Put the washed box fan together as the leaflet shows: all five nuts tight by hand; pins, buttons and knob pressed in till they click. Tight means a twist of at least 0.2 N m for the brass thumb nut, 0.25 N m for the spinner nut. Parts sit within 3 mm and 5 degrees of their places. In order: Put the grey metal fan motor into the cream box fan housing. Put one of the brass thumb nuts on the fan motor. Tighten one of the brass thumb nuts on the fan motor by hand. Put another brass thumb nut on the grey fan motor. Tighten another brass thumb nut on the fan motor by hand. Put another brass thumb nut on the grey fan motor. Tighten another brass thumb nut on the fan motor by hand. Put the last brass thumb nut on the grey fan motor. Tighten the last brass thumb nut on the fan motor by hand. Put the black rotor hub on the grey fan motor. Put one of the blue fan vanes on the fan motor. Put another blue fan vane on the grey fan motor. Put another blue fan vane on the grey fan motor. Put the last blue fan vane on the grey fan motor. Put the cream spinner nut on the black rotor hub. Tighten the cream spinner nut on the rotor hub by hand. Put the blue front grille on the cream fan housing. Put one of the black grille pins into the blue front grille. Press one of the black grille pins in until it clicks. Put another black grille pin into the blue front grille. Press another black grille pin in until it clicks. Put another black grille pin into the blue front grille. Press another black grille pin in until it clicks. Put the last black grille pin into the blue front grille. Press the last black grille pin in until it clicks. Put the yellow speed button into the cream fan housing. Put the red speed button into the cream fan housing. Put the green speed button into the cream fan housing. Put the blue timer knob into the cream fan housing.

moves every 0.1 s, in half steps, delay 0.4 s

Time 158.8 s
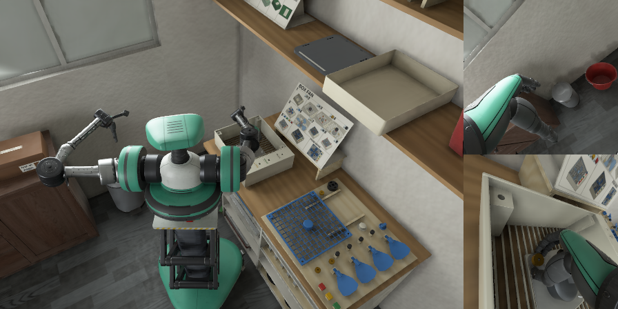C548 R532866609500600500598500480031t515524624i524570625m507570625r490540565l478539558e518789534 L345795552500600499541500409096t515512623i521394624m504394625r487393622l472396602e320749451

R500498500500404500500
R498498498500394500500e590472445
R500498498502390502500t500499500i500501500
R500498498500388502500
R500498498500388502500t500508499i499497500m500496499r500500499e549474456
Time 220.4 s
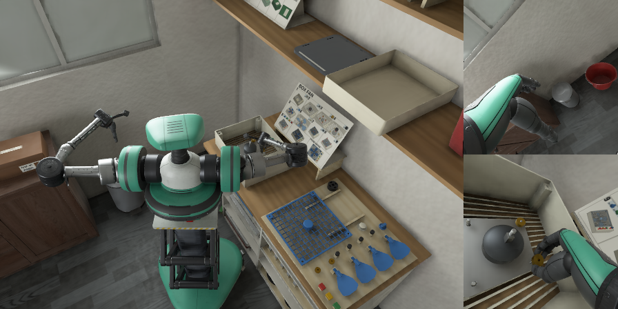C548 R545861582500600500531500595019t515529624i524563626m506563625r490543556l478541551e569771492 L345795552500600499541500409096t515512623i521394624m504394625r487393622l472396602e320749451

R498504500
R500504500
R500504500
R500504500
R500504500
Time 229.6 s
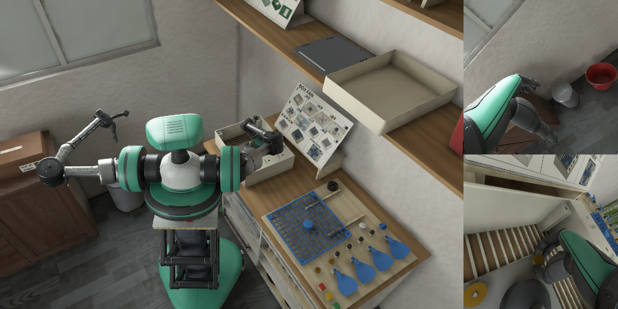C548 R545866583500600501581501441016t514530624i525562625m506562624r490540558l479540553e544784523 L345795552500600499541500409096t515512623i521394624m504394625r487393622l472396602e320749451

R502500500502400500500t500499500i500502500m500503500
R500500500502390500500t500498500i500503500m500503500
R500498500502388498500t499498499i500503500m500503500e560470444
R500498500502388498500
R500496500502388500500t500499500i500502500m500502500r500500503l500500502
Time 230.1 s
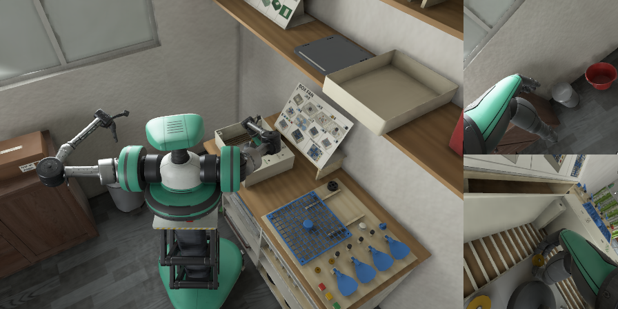C548 R545866583500600500593500463023t514526624i525564625m506564624r491540559l479539553e548782521 L345795552500600499541500409096t515512623i521394624m504394625r487393622l472396602e320749451

R500498500500388500500t501499501m501502501r500500504
R500498502502388500500i499502501r500500504l500501504e544478428
R500498502502388500500r499501503l500500503
R500496502502412500500t501500500m500501500r500500502l500500503
R502496502504456500500r500500502
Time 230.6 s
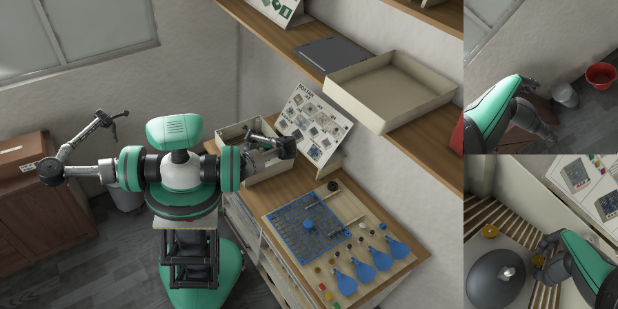C548 R545866582500600499579500561029t514524624i525568625m506568625r491540562l479539555e563775504 L345795551500600499541499409096t515512623i521394624m504394625r487393622l472396602e320749451

hold
R502498502500500502500
hold
hold
R500500500
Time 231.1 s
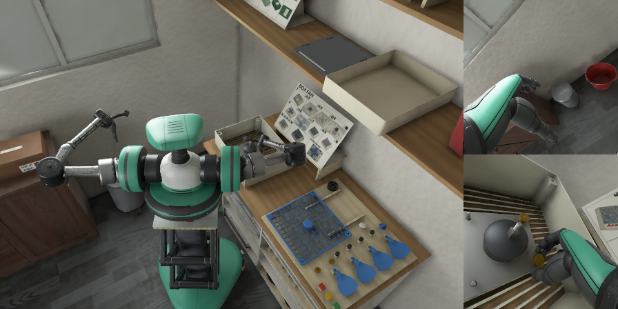C548 R545866582501600500529500596031t515524624i524570626m506570625r490540566l478539559e568772494 L345795551500600499541500409096t515512623i521394624m504394625r487393622l472396602e320749451

Rt500505500i500493500m500495500
R500502500500502500500
Rt500505500i500493499m500495500
R500500500500504500500t500499500i500497499m500495500
R500500500500528500500t501511497i499493498m500496498r500500499
R500500498500570500500t502523492i498488496m499492496r500500497l501501498e484506536
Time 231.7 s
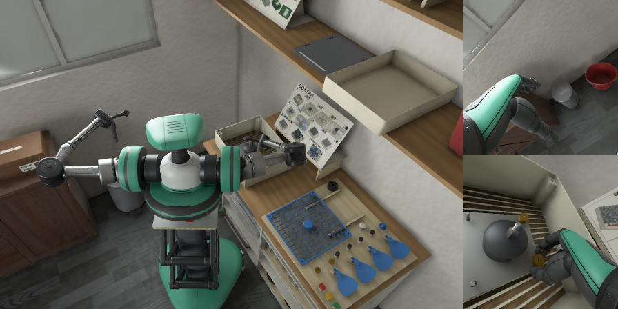C548 R545866582500600500530500595023t515527624i524564626m506566625r490540566l478539559e568772494 L345795552500600499541500409096t515512623i521394624m504394625r487393622l472396602e320749451

R498500498500600500500t504531488i497484495m499488494
R500500500498610500500i497484494r500500497l501500497
R500500500498612500500t505529489i497483494m500488495r500500497l500500498e451520576
R500500500498614500500r500500497l500500498
R500500500498614500500t505528489i498484494r500500497l500500498
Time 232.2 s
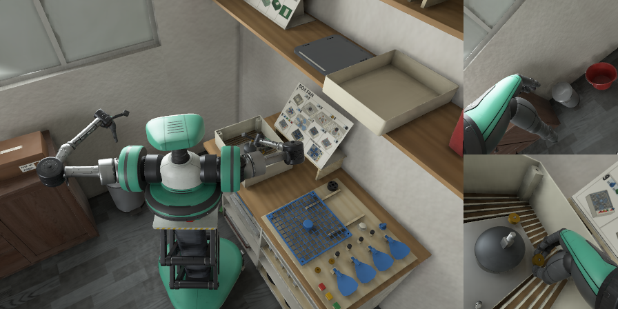C548 R545866582500600500575500566018t514530624i524562626m506562624r490540563l479540557e565774501 L345795551500600499541500409096t515512623i521394624m504394625r487393622l472396602e320749451

R500500500498612500500t505527490i498485495m499490496r500500497l500501498e437526562
R500502500498612500500t505526491i498486495m499491496l500501498
R500502500496612500500t505524492i497487496m500492497r500501498l500501498
R500502498496586502500t503513497i499493498m500496498r500501500l500500499
R500502498498540502500t501500500i500499500m500499500r500500501l500499501
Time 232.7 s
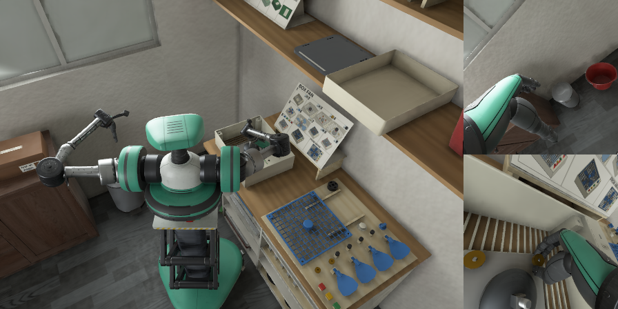C548 R545866583500600501598500478017t513529624i524562625m506561624r490540559l479540554e550781518 L345795551500600499541500409096t515512623i521394624m504394625r487393622l472396602e320749451

R502502498500484500500t500499500i500501500m500501500
R502500500502432500500t500499500i500502500m500502500e540478477
R502500500502400500500t500499500i500502500
R500498500502390500500t500498500i500502500m500503500
R500498500502388498500t500495499i499506499m500505500r500500502l500500502e562470444
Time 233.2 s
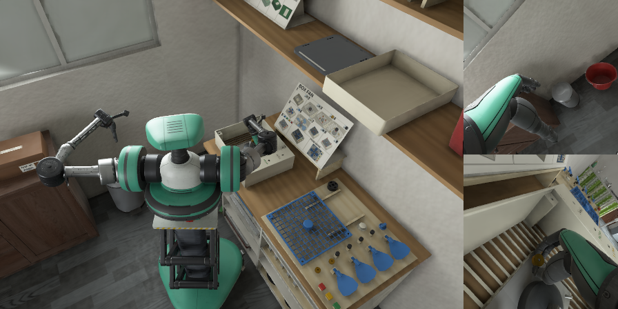C548 R545866582500600500574500432020t514527624i525563626m506562625r491540558l478540553e542785524 L345795552500600499541500409096t515512623i521394624m504394625r487393622l472396602e320749451

R500498500502388498500t501497500m500505501
R500500500500388500500t501499500
R500498500500388500500i500501500r500500502l500500502e552474427
R502498500502390500500t501503500m500499500r499500505l501499504
R502498500502390500500t501510498i499496499m500495498r499500503l501499503
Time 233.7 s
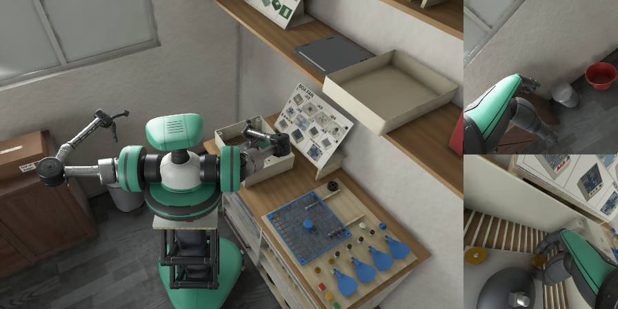C548 R545866583500600500597500525031t514523624i524569625m506568625r491540560l478540555e557777511 L345795552500600499541499409096t515512623i521394624m504394625r487393622l472396602e320749451

R502498500502414500500t500504500i500496500m500495500r500500503l501500502
R502498502502458502500t500502501i500492501m500496501l500500501
Rt500498501i500502501m500501501
R500500502500502502500t501508498i499499499m500498498r500500499l500500499
R500500500500528500500t502516495i499495498m500494497r500500497l501500497
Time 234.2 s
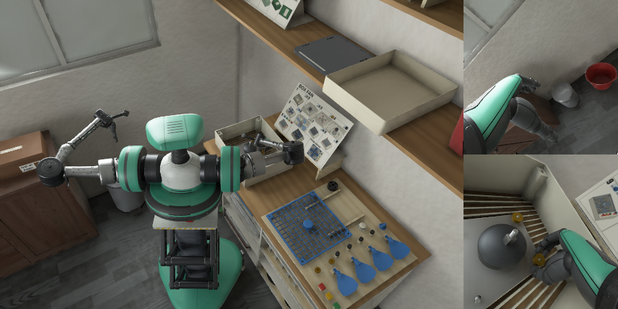C548 R545866582501600499535500594022t515529623i523567625m506566625r490540565l479539559e568773495 L345795551500600499541500409096t515512623i521394624m504394625r487393622l472396602e320749451

R500500500500572500500t502519493i499492497m500491496e483506538
R500500502500602502500t502519494r500500497l501501497
R500498502500612500500t503521492i499490497m500491496r500500497
R500498502498614500500t503524491i499489497m500490496r500500497l500500498e451520576
R502500502498614500500t504525490r500500497l500500498
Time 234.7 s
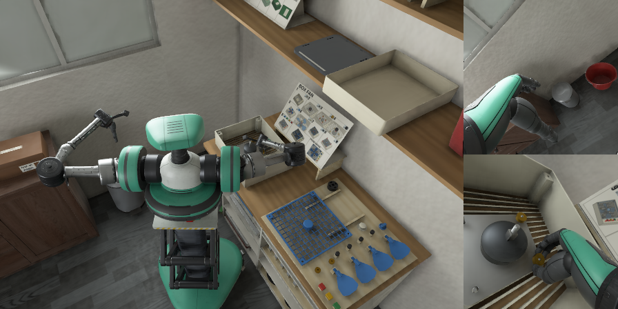C548 R545867582499600500560501580018t515531623i523566625m506564624r490540563l479539557e567773497 L345794551500600499541500409096t515512623i521394624m504394625r487393622l472396602e320749451

R502500502498614498500t504527489i498486496m499487495l500500498
R502500500498614498500t506528489r500501498l500501498e435526564
R502500500498614500500l500501498
R502500498498614500500
R502500498498588500500t503515495i499494498m500494498
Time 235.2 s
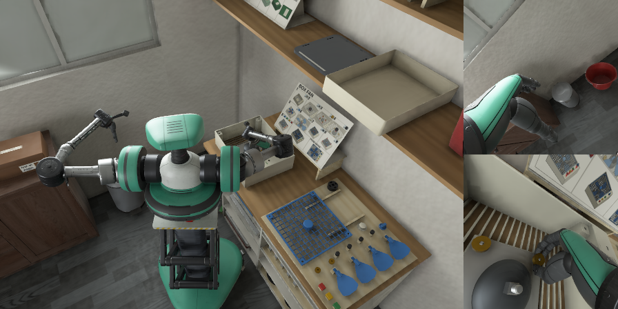C548 R545867583500600501599500489017t513531623i524564624m506562624r491540559l479540553e554780515 L345795551500600499541500409096t515512623i521394624m504394625r487393622l472396602e320749451

R502502498498542500500t499500500i499500500m501500500r500499501l500499501
R502500498498484500500t500499500i500501500m500501500
R502500498500430500500t500499500i500502500m500502500e542478477
R502500500502400500500t500499500i500502500m500503500
R502498498502390498500t500499500i500503500m500503500
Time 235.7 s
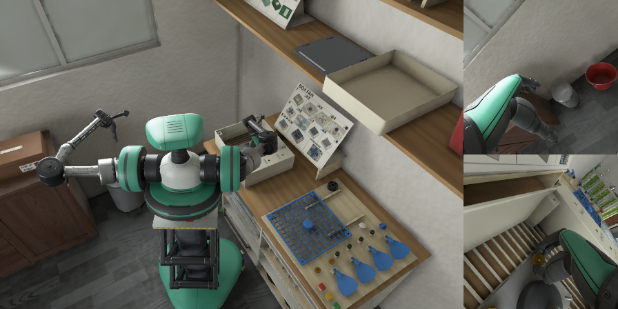C548 R545866583500600500569500428018t513530624i524564625m506562624r491541558l479541552e540785525 L345795552500600499541500409096t515512623i521394624m504394625r487393622l472396602e320749451

R500498498502388498500t499499499i500502500m500503500e560468446
R500498500502388500500t499499499i501500500m500501500
R500498502500388500500i500499500
R500498500502388500500t501498500i500501500m500501500r500500503l500500502
R500498500502390500500t502500501i499501501m500501501r499500507l501499507e544478428
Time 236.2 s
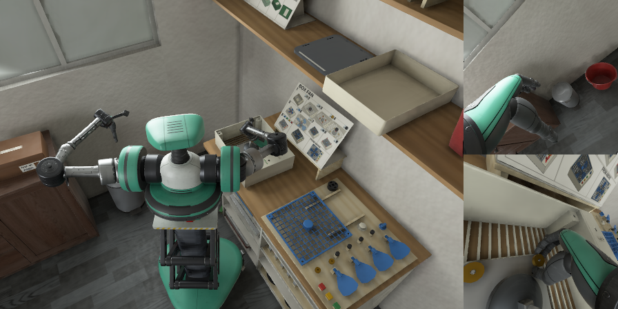C548 R545867583500600500599500515026t514526624i524568625m506567624r491540559l478540553e554779515 L345795552500600499541500409096t515512623i521394624m504394625r487393622l472396602e320749451

R502498500502390500500t502506500i499498500m500498500r499501505l501499505
R502498502502414500500t501503501i499496501m500497501r500501504l500500504
R502498502502458500500t500503500i500495500m500496500r500500502
R502498502502490502500t500498500i500495500m500501500
R502500502502502502500t500507499i500497499m500498499
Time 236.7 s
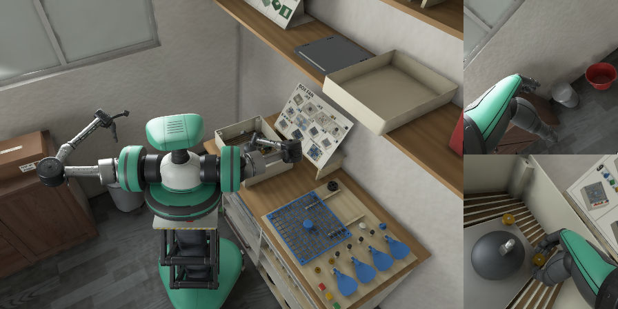C548 R545867582501600499540501591023t515528624i524567625m506566625r490540565l479539558e567773497 L345795551500600499541500409096t515512623i521394624m504394625r487393622l472396602e320749451

R500500500500528502500t502519494i499492497m500492497r500500497l501500498
R500500500500572502500t502523493i498491497m500490497e483508538
R500500502500602500500t502517495i498493498m500493498r500500497l501500497
R500498502498610500500t502519493i498491497m500491496r500500497
R502500500498612500500t503522492i498490497m499490496r500500497l501500498e451520576
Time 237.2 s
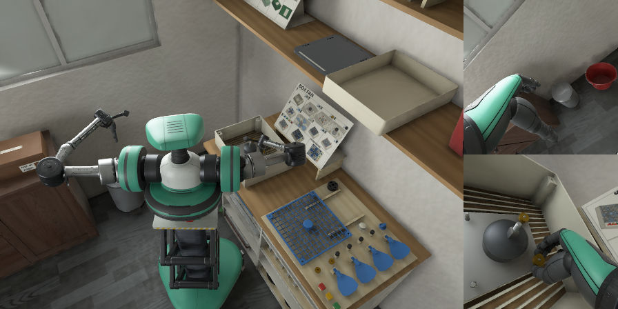C548 R545867582499600500544500590019t515530624i524563625m506564625r490540564l479539558e568773495 L345795551500600499541500409096t515512623i521394624m504394625r487393622l472396602e320749451

R502500500498614500500t503525490i498489496m499489495r500500497l500500498
R502500500498614500500t504528489i498487496m499488495r500500497l500500498
R502500498496612500500l500500498e437528562
R502500498496612500500r500501497l500501498
R502500498496612500500l500501498
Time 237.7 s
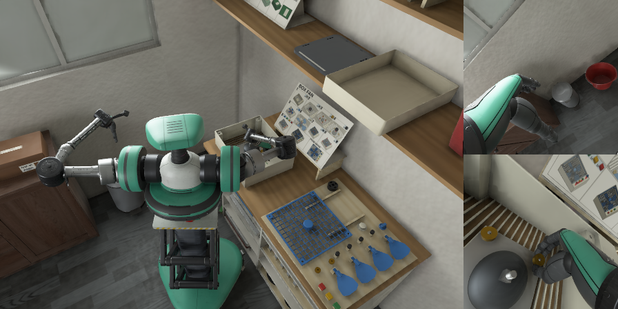C548 R545867583499600501598501520018t515530624i523563625m506563624r490540561l479539555e557778512 L345795552500600499541500409096t515512623i521394624m504394625r487393622l472396602e320749451

R500500496498586500500t501515496i499494498m500494498r500500499l501500500
R500502496498540500500t500501500i500501500m501500500r500499502l500499501
R502500496500484500500t500499500m500501500
R502500498500430500500t500499500i500502500m500502500r500500501e541476475
R502500498502398500500t500499499i500502500m500502500
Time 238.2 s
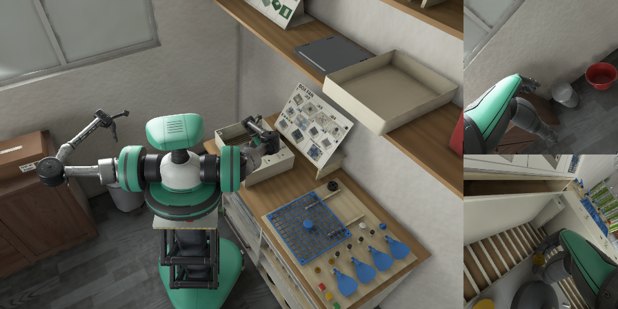C548 R545866583500600500572500430018t515530624i524563625m505563624r490540557l479540552e541785525 L345795552500600499541500409096t515512623i521394624m504394625r487393622l472396602e320749451

R500500498502386500500t499499499i500503500m500503500
R500498500502386500500t499498499i500503500e562468446
R500498500500386498500
R498500500500386498500
R498502500502386500500i500501500
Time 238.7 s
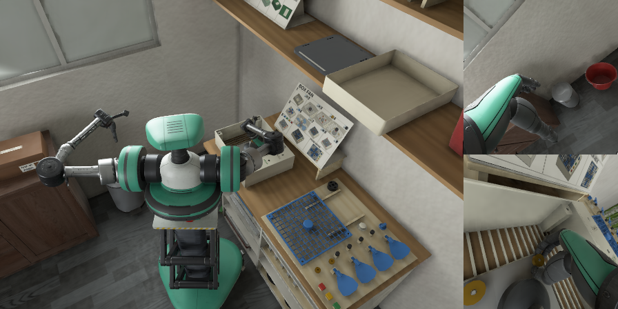C548 R545867583500600500600500493025t516526624i524566625m505566624r490540559l478539553e551781518 L345795552500600499541500409096t515512623i521394624m504394625r487393622l472396602e320749451

R498504500502386502500t500499501i500501500m500502500r500500503l500500503e545478426
R500506498502386500500i500501500m501502501r500500504
R500504496502410500500i500501500r500500503l501499503
R498506496502454500500r500500502l501500502
Rt497499501i500495500r500500502
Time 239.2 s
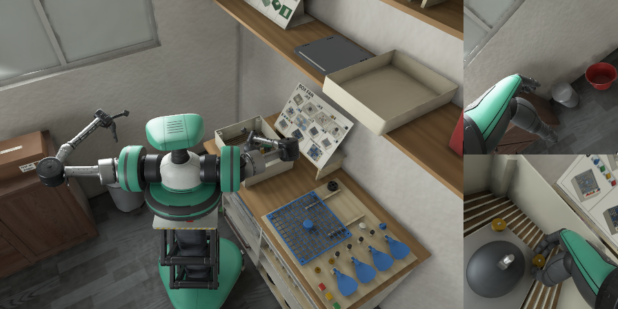C548 R545867583500600500566500575028t516525623i524569625m505568624r490540560l478539554e565774501 L345795552500600499541500409096t515512623i521394624m504394625r487393622l472396602e320749451

Rt496499501i501493499
R496506497500496500500l500500501
Rt498498500i500499500
Rt499497500i500501500
R500502496500500500500t500504500i500496500m500495500r500501502l500500501
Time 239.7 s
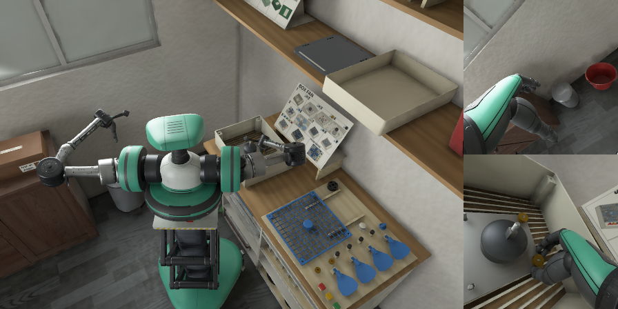C548 R545867583500600500531500595028t515525624i524568625m506569625r491540564l479539558e568773495 L345795551500600499541500409096t515512623i521394624m504394625r487393622l472396602e320749451

R497494494t500504500i500495500
R496490497500502500500m500495500l500500501
Rt500504500i499500500m500499500
R498496498500526500500t501505499i499496499m500497499
R498498498500570500500t502516495i499490497m500491496r499500497l500501498e484506536
